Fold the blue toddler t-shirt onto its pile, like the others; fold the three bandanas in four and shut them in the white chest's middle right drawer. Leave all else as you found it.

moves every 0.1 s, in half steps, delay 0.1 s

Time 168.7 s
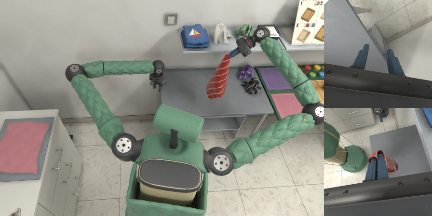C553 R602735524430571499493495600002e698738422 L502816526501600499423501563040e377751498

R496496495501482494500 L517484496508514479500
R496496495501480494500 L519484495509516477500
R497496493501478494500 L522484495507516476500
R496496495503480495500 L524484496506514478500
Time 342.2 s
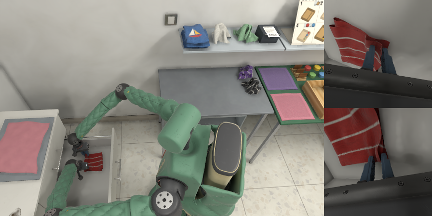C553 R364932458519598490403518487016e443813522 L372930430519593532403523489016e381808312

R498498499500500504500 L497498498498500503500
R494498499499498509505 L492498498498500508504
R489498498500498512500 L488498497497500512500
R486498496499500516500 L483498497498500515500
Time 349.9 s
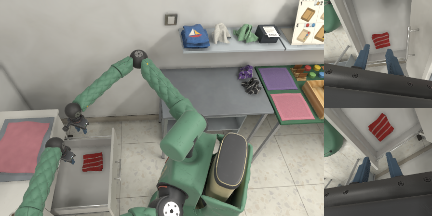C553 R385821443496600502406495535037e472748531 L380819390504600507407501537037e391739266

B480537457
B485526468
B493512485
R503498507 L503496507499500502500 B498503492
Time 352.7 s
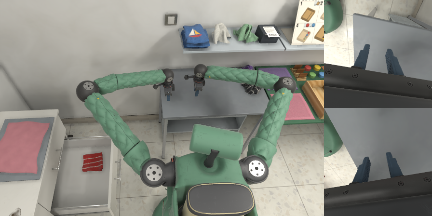C553 R571821525500600505497495600037e683748476 L520819511508600499499501600037e406739453

B499499463
B499499471
B499500480
B499500488
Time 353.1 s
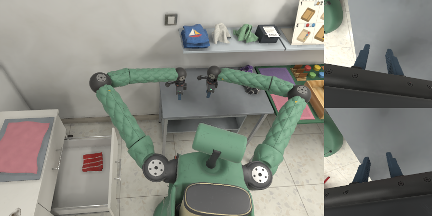C553 R590821522501600505507495600037e697748461 L537819513508600498509501600037e420739469

hold
hold
hold
hold
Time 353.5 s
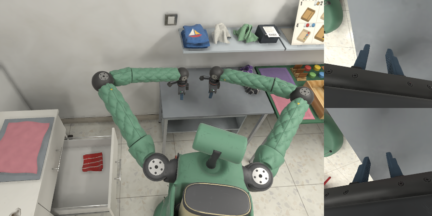C553 R592821522501600505509495600037e700748457 L540819513508600498511501599037e423739471

R519498507503498499500
R541498518506496499500
R568498530507496497500
R585500538507494497500
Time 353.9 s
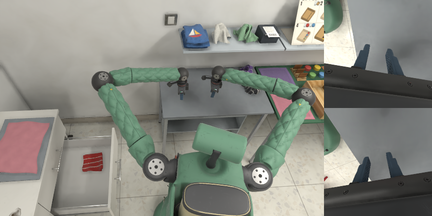C553 R598821525502600507507493600037e702748456 L539819513508600498511501599037e423739471

R592502541509492496500e536512473
R592502541509492496500
R591500542509492496500
R588500540510494495500
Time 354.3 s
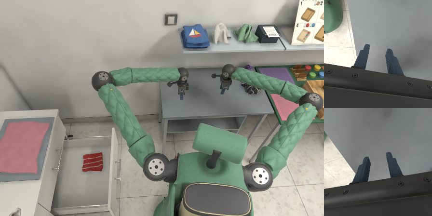C553 R617822534504599513501487599037e711750449 L539819513508600498510501599037e423739471

R588500540510494495500
R588498540509492496500e522510480
R588498540509492496500
R588496540509494496500
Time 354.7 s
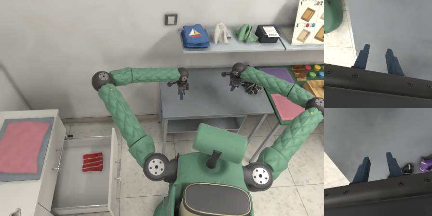C553 R637823543506598520495480598037e718752442 L540819513508600498510501599037e423739471

R568498530509494496500
R549496523507496497500
R523496512
hold
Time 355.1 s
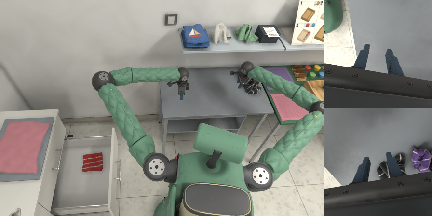C553 R651823550507597525491475596037e723754437 L540819513508600498510501599037e423739471

hold
hold
R499496497
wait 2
R499496497
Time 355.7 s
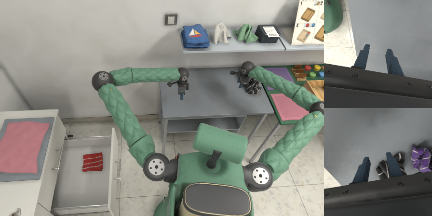C553 R651823550507596525491475596037e723755437 L540819513508600498510501599037e423739471

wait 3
R500500500501492498500
R501502503499486497500
R501506506498478496500
R502508508496472495500
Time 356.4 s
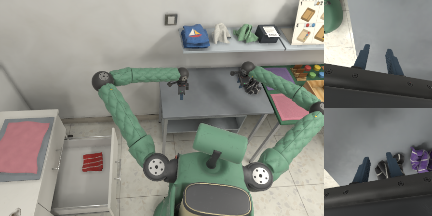C553 R651823550507596526486475596037e723755437 L540819513508600498510501599037e423739471

R503510507497470493500
R505508508499470494500e488506516
R505510508499470494500
R505510508497470493500
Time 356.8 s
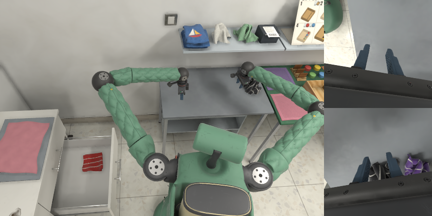C553 R652826552505597524464479591037e722756438 L540819513508600498510501599037e423739471

R506512506497470493500
R506512506496470495500
R507514507496470495500
R506514506499470494503
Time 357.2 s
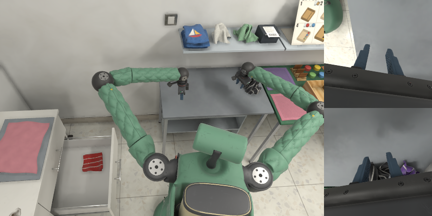C553 R654829554503597523443483581037e722757439 L540819513508600498510501599037e423739471

R507512504499470494500
R507512504497470493500
R507514504496470495500e487508518
R507516504495470497496
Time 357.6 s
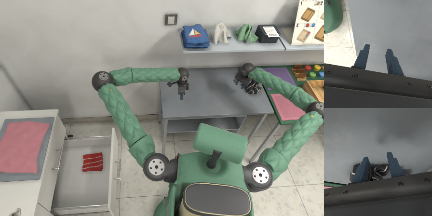C553 R656833555502598522426487566040e721760440 L540819513508600498510501599037e423739471

R508514502493470496500
R509518501493470496500
R511516502493470496500
R511518502493470496500
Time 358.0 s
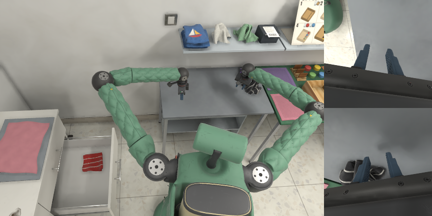C553 R658837556501598517413492548036e721761441 L540819513508600498510501599037e423738471

R511516502495470497500
R513518501495470497500
R513518501493470496500
R512520500493470496500
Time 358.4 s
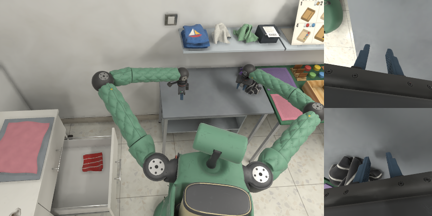C553 R661842557500599513404496527036e720763442 L540819513508600498510501599037e423738471

R509514501495476497500
R507508500497484498500
R504502498498492499500
R501500498
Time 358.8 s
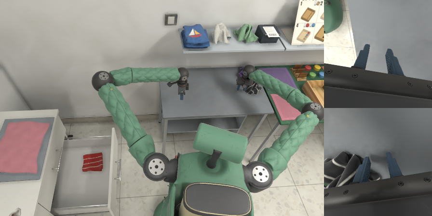C553 R664845557500600508400499509036e719765443 L540819513508600498510501599037e423738471

hold
hold
R504498498
R508500498
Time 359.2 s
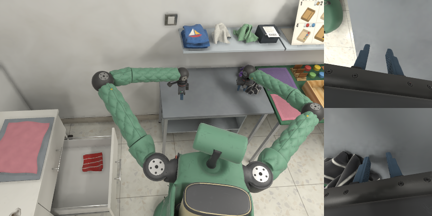C553 R664846557500600508400499508036e719766443 L540819513508600498510501599037e423738471

R514500499
R516500501e492504509
R519500500
R520498498501500498500
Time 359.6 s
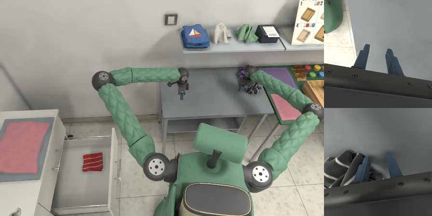C553 R667847558500600508400499508036e720766443 L540819513508600498510501599037e423738471

R518498497
R518498497
R519496495
R519496495
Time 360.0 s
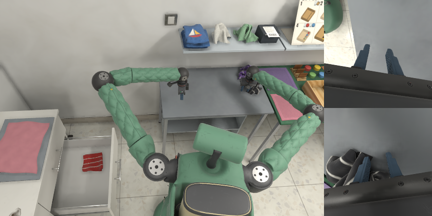C553 R672847557500600508400500508036e722766441 L540819513508600498510501599037e423739471

R515496498
R511496497
R504496498
hold
